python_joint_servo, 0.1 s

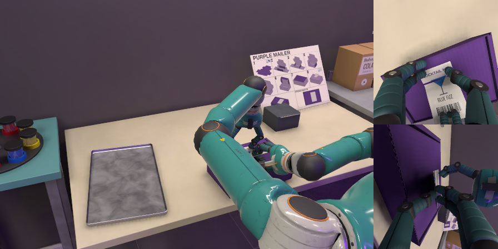R joints 91 35 -71 125 4 -105 89, 538 3 113, 91 5 -41, 41 3 91, 0, tips 0 -6 145, 12 6 146, -12 7 146. L joints 112 29 -65 62 -103 92 -56, 635 3 98, 15 -1 -99, -36 -93 -5, 36, tips 0 26 145, 12 -26 146, -12 -27 146. Torso joints 380. Base. Camera -204 537 713, 82 -31 -48, -36 -93 -1
right.servo_j([1.580, 0.613, -1.238, 2.176, 0.066, -1.827, 1.545])
right.gripper.move(0.000)
right.move_thumb(0.000, -0.006, 0.145)
right.move_index(0.012, 0.006, 0.146)
right.move_middle(-0.012, 0.007, 0.146)
left.servo_j([1.961, 0.511, -1.127, 1.082, -1.799, 1.605, -0.975])
left.gripper.move(0.036)
left.move_thumb(0.000, 0.026, 0.145)
left.move_index(0.012, -0.026, 0.146)
left.move_middle(-0.012, -0.027, 0.146)
torso.move(0.380)
base.move(0.000, 0.000, 0.000)

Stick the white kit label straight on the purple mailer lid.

right.servo_j([1.581, 0.613, -1.234, 2.177, 0.071, -1.826, 1.544])
right.move_thumb(0.000, 0.006, 0.139)
right.move_index(0.012, -0.007, 0.140)
right.move_middle(-0.012, -0.005, 0.140)
left.servo_j([1.953, 0.504, -1.132, 1.073, -1.803, 1.595, -0.977])
left.gripper.move(0.037)
left.move_thumb(0.000, 0.028, 0.145)
left.move_middle(-0.012, -0.026, 0.146)
